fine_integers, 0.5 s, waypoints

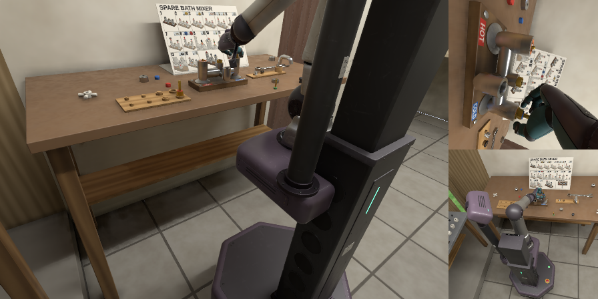R 519 -93 955, 39 -77 -50, 89 46 0, 20, tips 15 22 125, 15 71 126, 6 44 74, -10 40 66, -21 39 60. Base. Camera -298 524 1151, 69 -50 -53, -56 -83 5
51900,-9304,95486,11296,18481,-6526,1973,1528,2243,12453,1546,7060,12556,592,4372,7439,-1007,4033,6576,-2100,3888,5993,0,0,0

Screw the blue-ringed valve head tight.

51897,-9297,95472,11292,18484,-6527,441,1539,3202,12455,1564,5963,12569,582,4371,7448,-1016,4031,6550,-2067,3894,6000,1,10,-1
